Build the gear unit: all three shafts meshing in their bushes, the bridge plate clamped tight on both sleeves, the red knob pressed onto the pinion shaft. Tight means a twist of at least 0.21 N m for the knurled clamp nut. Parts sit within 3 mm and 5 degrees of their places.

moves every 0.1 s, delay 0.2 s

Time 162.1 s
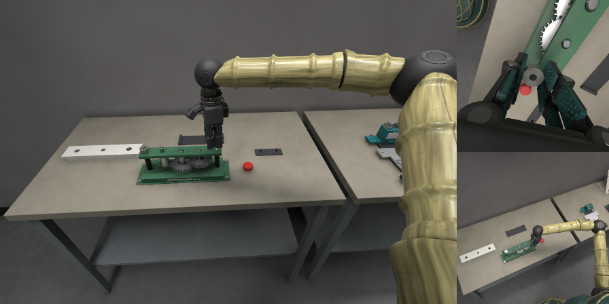C540 R489616403500600500472500596027e601548365 E486540

R505513517501490500500
R502513507501496500500
R500509501
hold
hold
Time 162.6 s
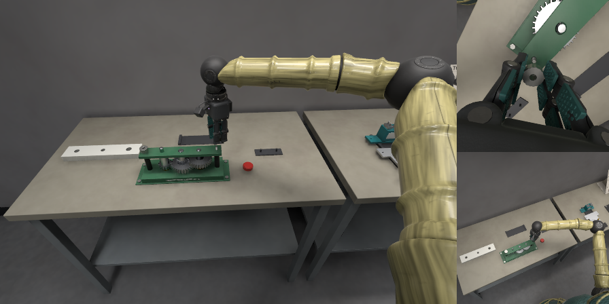C540 R491620412500600500454500589027e601551366 E486540

hold
R497504497
R495509495
R495510496
R498508499
R499508500
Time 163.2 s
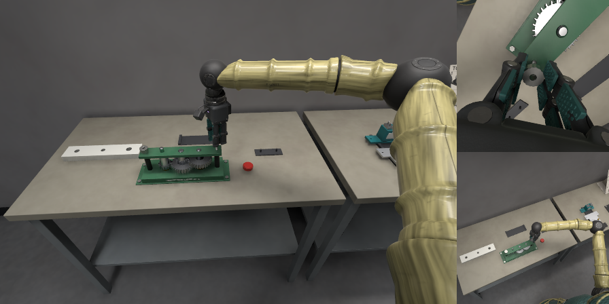C540 R491622411500600500454500589027e600552366 E486540

R500508500
R500507499
R500507499
hold
hold
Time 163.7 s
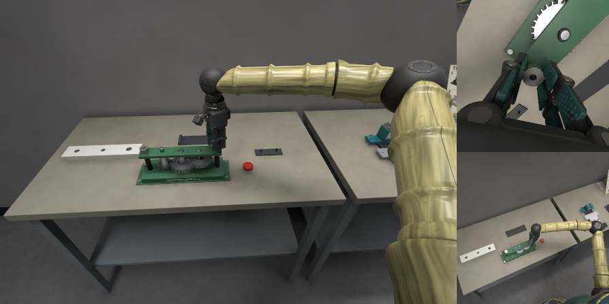C540 R490626411500600500454500589027e600554367 E486540

R500500498
hold
R500500498499503500500
R500500498499521500500e500501500
R500500498500540500500
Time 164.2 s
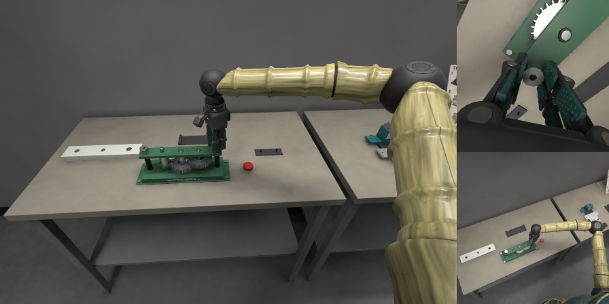C540 R490627411500600501454499589027e600554367 E486540

R500500498500549500500
R500500498500551501500
R500500498500552501500e501497499
R500500498500552501500
R501500499500552501500
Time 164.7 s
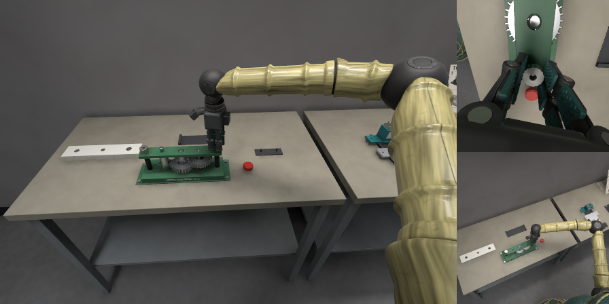C540 R490627411500600501529499596027e599552366 E486540

R501500499500551501500
R501500499500551501500e499494499
R501500499500552501500
R501500499500552501500
R501500499500552501500e499495499
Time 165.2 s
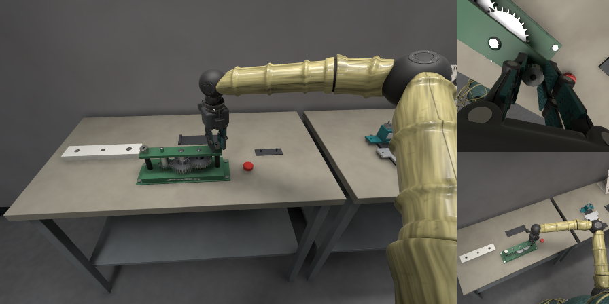C540 R490627411500600500595500532027e598549366 E486540

R501500499500552501500
R501500499500552501500
R501500499500552501500
R501500499501552501500e500493498
R501500499501551501500
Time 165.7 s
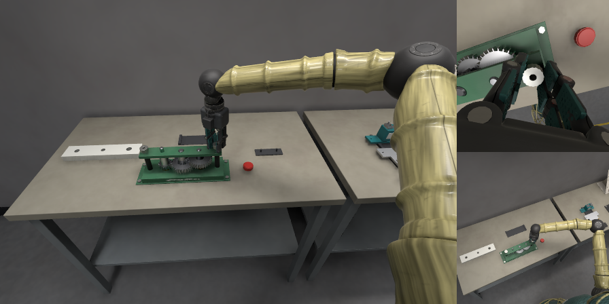C540 R490627411501600500581499441027e597544365 E486540

R502500499501551501500
R502500499501547500500
R502500499501529500500
hold
hold
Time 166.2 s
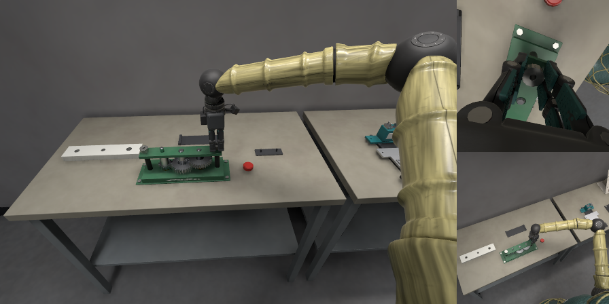C540 R490628411500600500506500400027e596540365 E486540

R502500499500501500513
hold
hold
R500499499
hold
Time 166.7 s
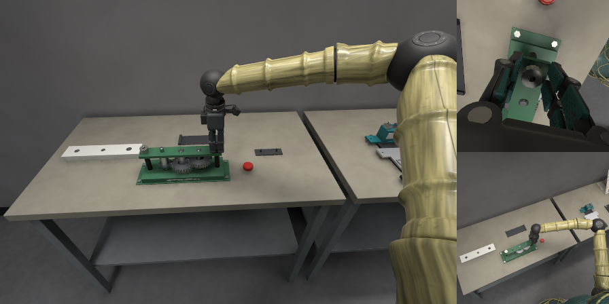C540 R490628411500600500502500400040e596539364 E486540

R499500500500487499500e501505501
R499500500500466499500
R500500500500453500500
R500499500500449500500
R500500499500449500500e504511502
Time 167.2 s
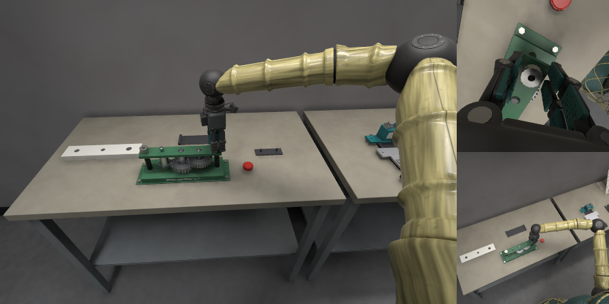C540 R490627411500600500534500406040e596541365 E486540

R499500499500449499500
R499500500500449499500
R499500500500449500500e502510502
R499500499500449500500
R500500500500449500500
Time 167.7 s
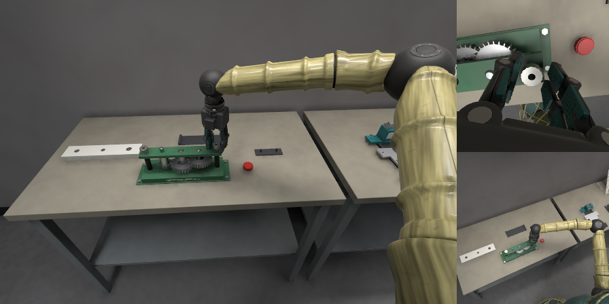C540 R490628411501600500596499474040e597545365 E486540

R500500500500450500500
R500500500500450500500e503509501
R500500499500449499500
R500500500500449499500
R499499500500449500500e502508501
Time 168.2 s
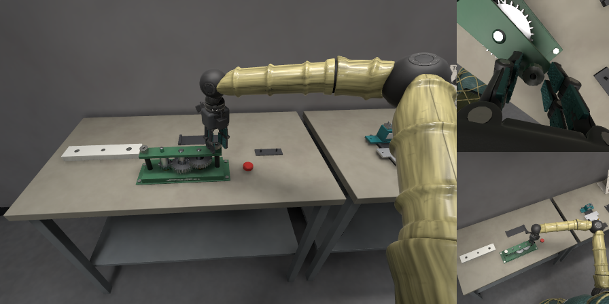C540 R490628411500600500578500563040e599550366 E486540

R499500499500449500500
R500500499500449499500
R499499500500449499500
R499500500500449500500e501507501
R499500500500449500500
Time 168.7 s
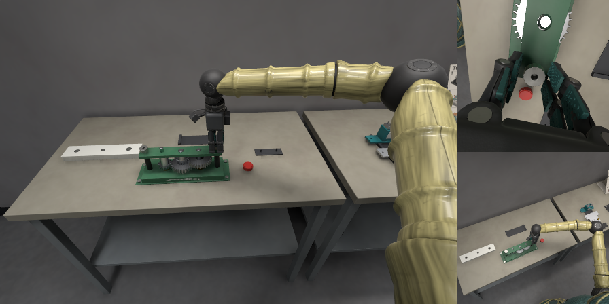C540 R490627410500600500493500600040e599553367 E486540

R500500500500449499500
R500499499500449499500e501507501
R499500499500449499500
R500500500500450500500
R500500500500450500500
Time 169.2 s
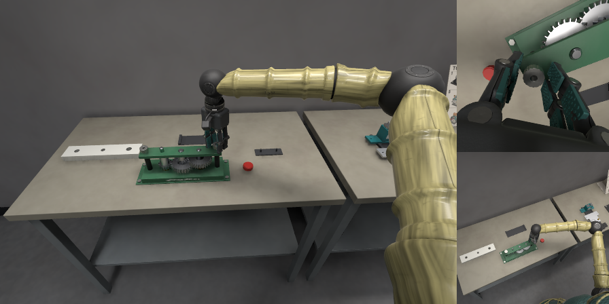C540 R490627410500600500415500552040e600556367 E486540

R500500499500449499500e500506501
R499500499500449499500
R499500500500449499500
R500499500500449500500
R500500500500455500500e500507501
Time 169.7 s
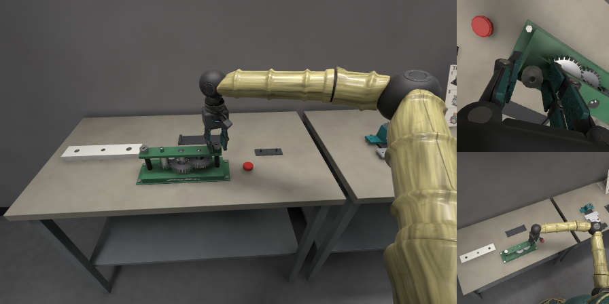C540 R490628410500600500408500461040e601559367 E486540

R500500500500474500500
hold
hold
R499499499
hold
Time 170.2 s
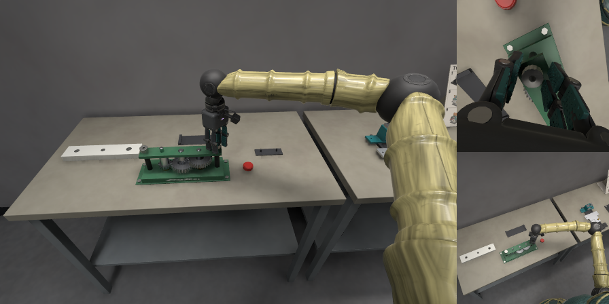C540 R490628411500600500439500421040e601561367 E486540

R500500500500500499460
R500500500
hold
hold
R499499499500501500500
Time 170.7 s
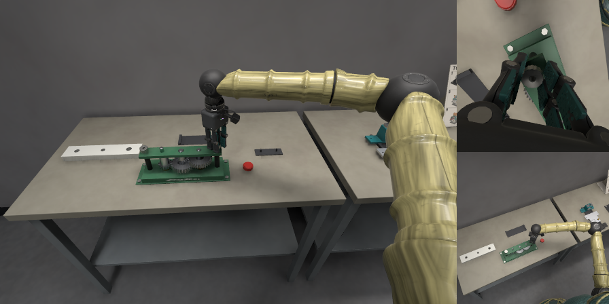C540 R490628411501600500439500421028e601561368 E486540

R499499499500515501500
R499500499500535501500
R499500499500548500500
R499500500500551500500e499497500
R500500500500551501500
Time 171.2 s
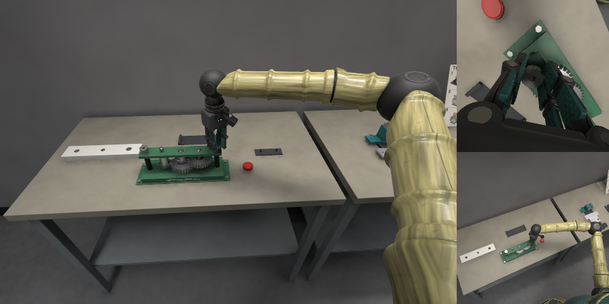C540 R490628411500600500416500446028e600560367 E486540

R500499500500551501500
R500499500500551500500
R500499500500551500500e501496499
R501499500500551501500
R501499500500551500500
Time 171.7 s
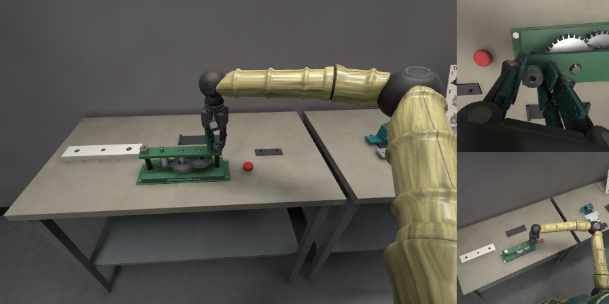C540 R490628411500600500407500537028e600557367 E486540

R501499499501551500500e500495499
R501499499501551500500
R502499499500551500500
R502499499500551500500
R502499498500551500500e500495499
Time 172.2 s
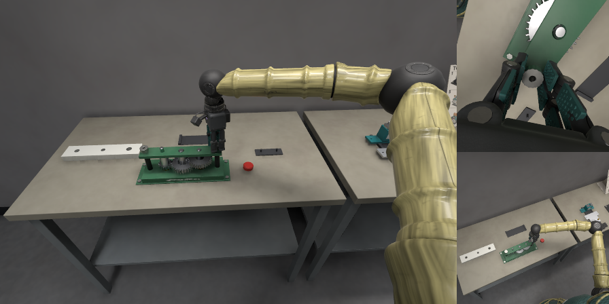C540 R490628411500600500477500597027e600555367 E486540

R502499498500551500500
R502499498500551500500
R502499498499551500500
R502499498499551500500e499495499
R501499497499551500500
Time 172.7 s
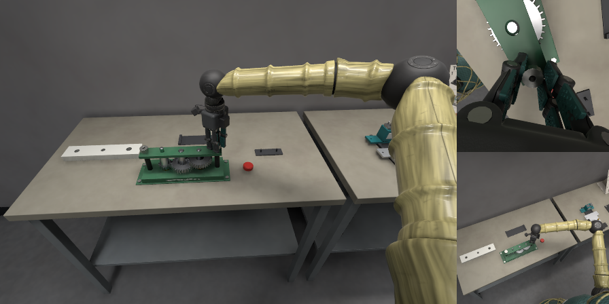C540 R490628411499600501566500575027e599551366 E486540

R501499497499551500500
R501499497499551500500e499494499
R501499497499551500500
R501499497500551501500
R501499497500551501500
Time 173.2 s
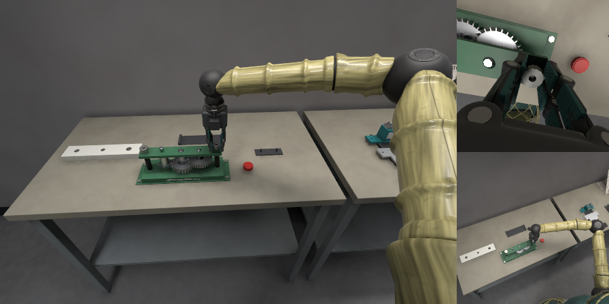C540 R490628411500600501600500490027e598547366 E486540

R501499497500551501500e500493498
R501499498500551501500
R500499498500551501500
R500499498500551501500e498491498
R500499498500543501500
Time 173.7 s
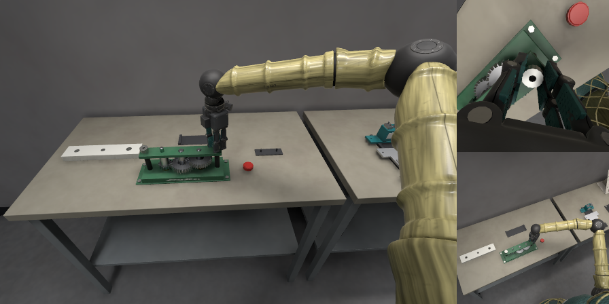C540 R490628411500600500550500413027e597543365 E486540

R500499498500523501500
R500499499500507500500
hold
hold
hold
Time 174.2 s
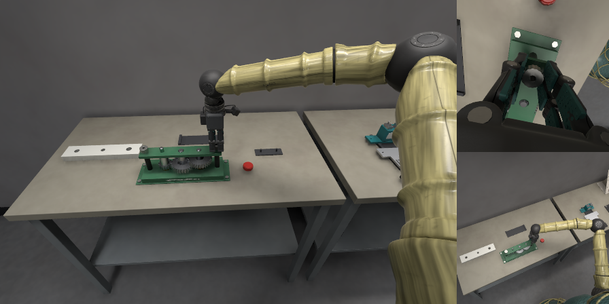C540 R490628411500600500502500400027e595540365 E486540

R500499499500500500513
hold
hold
hold
R500500500500498500500
R500500499500482500500
